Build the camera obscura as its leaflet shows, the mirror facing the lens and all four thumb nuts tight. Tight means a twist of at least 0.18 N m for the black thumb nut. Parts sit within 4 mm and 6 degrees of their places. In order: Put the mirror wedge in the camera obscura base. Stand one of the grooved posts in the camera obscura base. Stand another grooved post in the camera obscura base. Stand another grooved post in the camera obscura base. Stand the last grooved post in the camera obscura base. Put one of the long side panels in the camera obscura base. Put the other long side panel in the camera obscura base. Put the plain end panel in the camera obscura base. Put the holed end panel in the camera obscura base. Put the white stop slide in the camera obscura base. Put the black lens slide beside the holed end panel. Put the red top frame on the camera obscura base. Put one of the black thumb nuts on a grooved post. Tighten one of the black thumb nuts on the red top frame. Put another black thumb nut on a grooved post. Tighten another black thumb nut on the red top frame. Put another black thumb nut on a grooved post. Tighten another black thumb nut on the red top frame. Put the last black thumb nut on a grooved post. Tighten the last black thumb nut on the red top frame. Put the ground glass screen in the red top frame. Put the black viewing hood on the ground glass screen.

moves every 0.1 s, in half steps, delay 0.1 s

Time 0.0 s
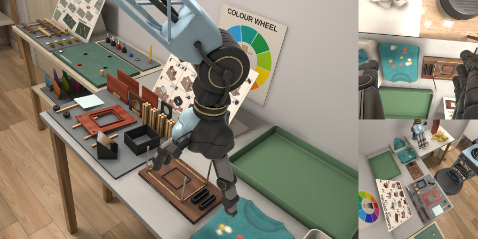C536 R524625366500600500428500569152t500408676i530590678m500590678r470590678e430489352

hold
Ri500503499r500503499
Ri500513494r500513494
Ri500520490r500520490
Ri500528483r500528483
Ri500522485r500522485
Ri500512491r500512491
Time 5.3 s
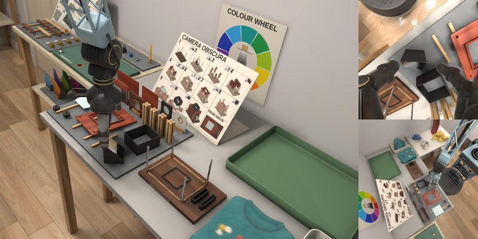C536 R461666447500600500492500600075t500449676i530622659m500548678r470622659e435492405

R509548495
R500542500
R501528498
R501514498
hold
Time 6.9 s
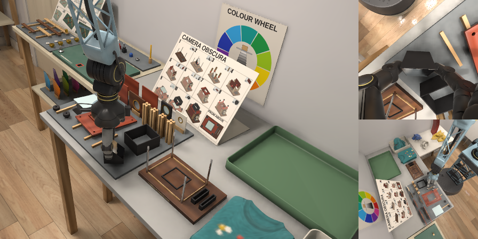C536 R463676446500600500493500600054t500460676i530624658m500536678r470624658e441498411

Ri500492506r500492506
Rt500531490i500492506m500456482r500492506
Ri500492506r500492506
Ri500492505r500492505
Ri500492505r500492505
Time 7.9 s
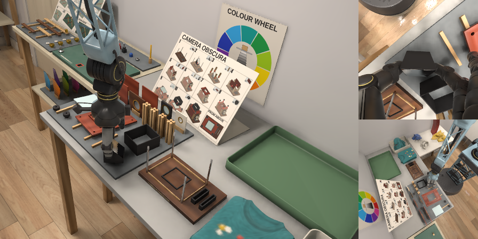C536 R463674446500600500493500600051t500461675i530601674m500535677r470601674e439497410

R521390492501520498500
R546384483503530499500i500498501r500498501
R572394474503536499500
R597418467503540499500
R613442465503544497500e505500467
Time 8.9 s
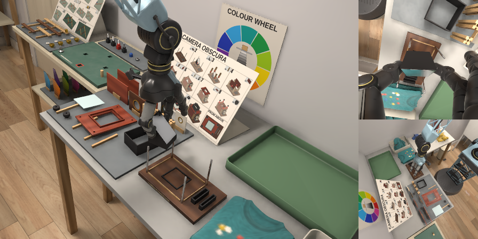C536 R506645432506600501555495583051t500461675i530597676m500535677r470597676e439492391

R546610485501532494500
R522594494500520496500
R507566499500508496500
R500534500
hold
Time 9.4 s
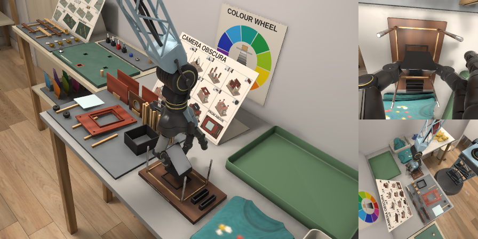C536 R515668429509600500571494570051t500461675i530597676m500535677r470597676e452504398

hold
R501500498
hold
hold
R498502499
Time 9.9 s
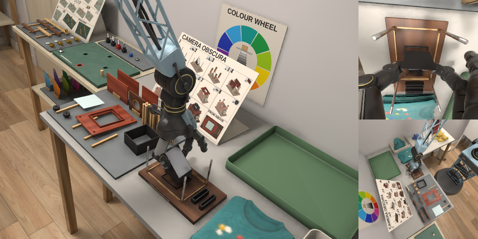C536 R515669429510600500570493571051t500461675i530597676m500535677r470597676e452504399

R498506499
R498510499498502499500
R498510499
R498510499
R498510499499500497500
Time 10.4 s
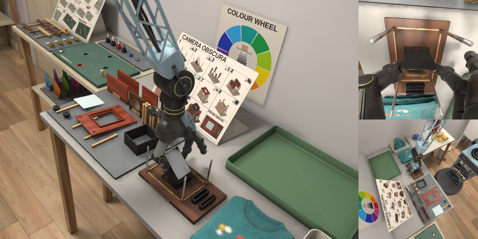C536 R515671428510600500571493570051t500461675i530597676m500535677r470597676e453505400

R500510500
R499508502
hold
R498502499
R493500501
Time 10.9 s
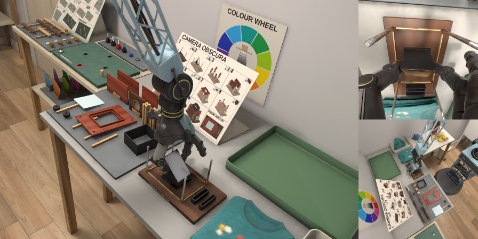C536 R515673428511599499571493570051t500461675i530597676m500535677r470597676e453506402

R491500501501500503500
R497500501499500506500
R503502499501500509500
R505502498500500511500
R505502498501500509500
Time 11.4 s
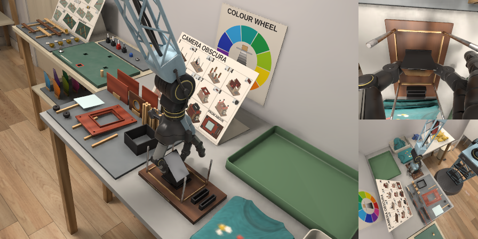C536 R514673429506600499571496570051t500462675i530597676m500536677r470597676e454506400

R505504498499500508500
R504502500499500506500
hold
hold
hold
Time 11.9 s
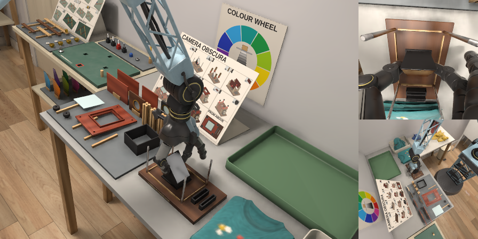C536 R515674429501600499571500570051t500462675i530597676m500536677r470597676e458509398

R500500500t500526493m500461486
R500502500t500511498m500483496
R500504500t500499500m500500501
Rm500501500
R497500501
R497496501t500500499
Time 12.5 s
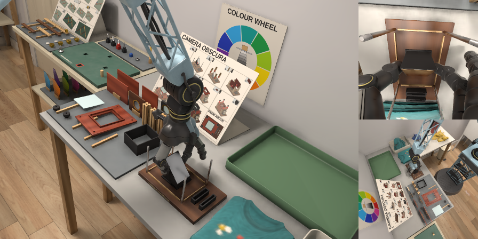C536 R516674429501600499571500570055t500459676i530597676m500538678r470597676e458509398

R500476500t500498500m500501500
R501450503t500494500i500506497m500506500r500506497
R497420518495500496500t500490501i500516491m500510500r500516491
R489406541491500492500t500492501i500516490m500508500r500516490e433446526
R481422575485500485500t500496500i500513491m500504500r500513491e436458549
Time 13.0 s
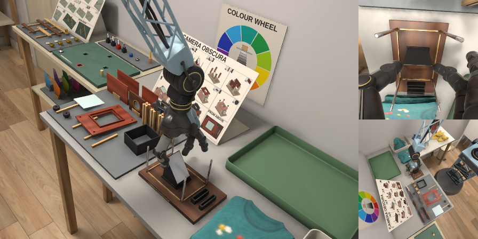C536 R515662431504600497571499570069t500453676i530608670m500545678r470608670e448500399

R474450598481500479500i500506495r500506495e450478568
R472474612478498475500t500501500i500508494r500508494e464494580
R468488617476498475500i500507494r500507495e475510585
R465498618476500475500i500506495r500506495e490526585
R468510621476500475500i500507494r500505496e509544582
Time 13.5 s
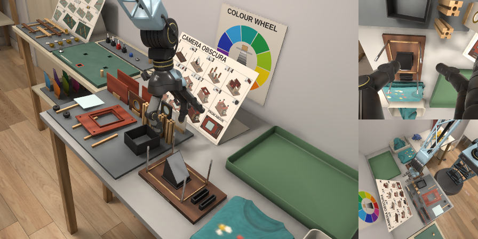C536 R508652457523595480571498571072t500451676i530616664m500547678r470617664e439500418

R471520618478498475500i500508493r500507494e525556580
R480528589484498482500r500507494e521554568
R487528555491498490500e510538552
R494518524r500502498
hold
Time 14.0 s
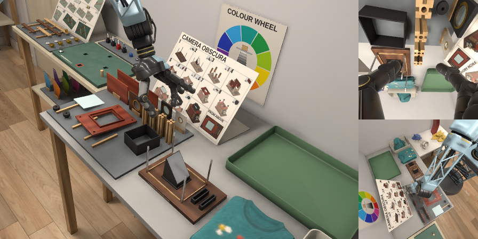C536 R502657480537587467570497571072t500452676i530624657m500547678r470624657e443511434

hold
hold
R500506500t500504500m500496500
R501514498t500507500m500493500
R501522498t500510500m500490500
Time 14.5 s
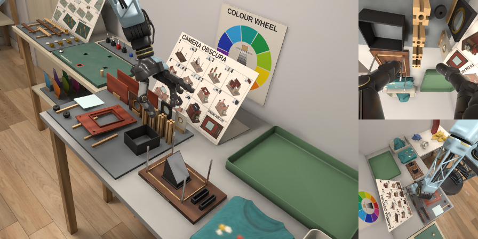C536 R502658480538587467570497572069t500453676i530625657m500545678r470625657e443511434

R498528499t500512500m500489500
R498532499t500512500m500488500
R498532499t500504499i500499501m500494499r500499501
R500528500t500513496i500495505m500480494r500495504
R500526500t500502500i500501500m500499500r500499500
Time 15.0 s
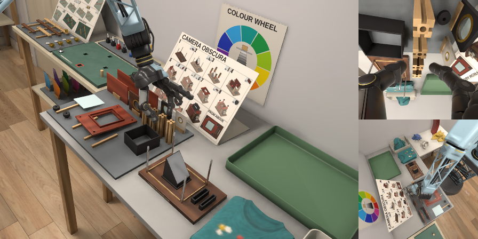C536 R502666480538587467570497571042t500466676i530624657m500531678r470624657e445516438

R500522500t500504500i500499500m500496500r500500499
R500516500t500512497i500498502m500486496r500497503
Rt500499501i500502498m500500501r500502499
R498502499t500497501m500506502r500502499
Rm500512503
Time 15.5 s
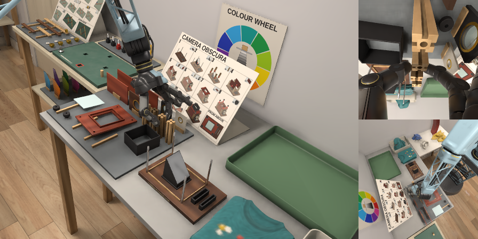C536 R502670480538587467570497571020t500475674i530620661m500518675r470622659e446518439

Ri500504496r500501499
Rm500502501
Rt500501500i500503497m500499500
Rt500505500m500494500
Rt500508500m500491500
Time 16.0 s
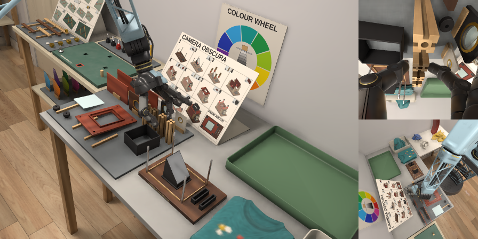C536 R502670480538587467570497572035t500470675i530621660m500528678r470623659e446518439

Rt500511500m500489500
Rt500511500m500489500
Rt500503499i500503497m500494498r500502498
Rt500511495i500500499m500479491r500499501
Rt500521489i500497503m500464480r500496503
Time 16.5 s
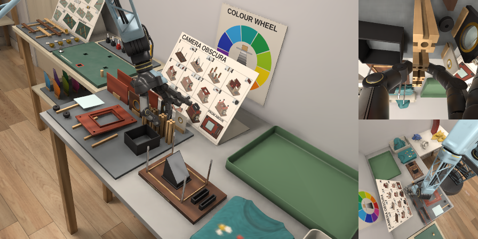C536 R502670480538587467570497572018t500479676i530621660m500520679r470622659e446518439

Rt500527487i500494505m500460477r500492506
Ri500494505r500491507
Rt500527488i500493505m500459477r500492506
Ri500494504r500492505
Ri500496503r500493505
